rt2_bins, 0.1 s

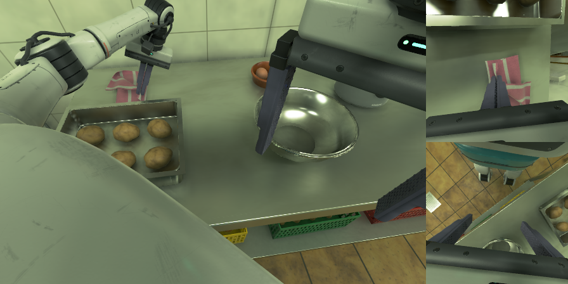R 304 26 254, 0 0 -100, 0 100 0, 128. L 452 601 23, -30 29 -91, -65 64 42, 3. Camera 131 46 455, 51 39 -77, 60 -80 0

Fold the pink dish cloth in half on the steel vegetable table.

0 128 128 128 128 128 128 0 128 128 128 128 128 128 206
